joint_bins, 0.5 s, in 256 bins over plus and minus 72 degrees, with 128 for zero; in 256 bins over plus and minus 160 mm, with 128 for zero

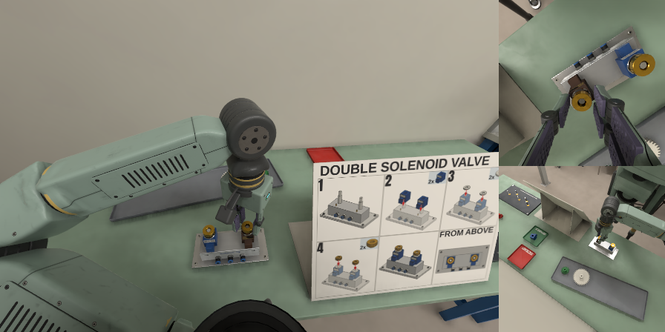R joints -77 104 53 139 53 101 136, 473 8 105, 0 0 -100, 45 89 0, 33. Torso joints 554. Base. Camera 241 1 474, 77 1 -64, 1 -100 0

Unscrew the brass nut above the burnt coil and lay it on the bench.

118 141 131 128 123 115 56 45 128 128 128 128
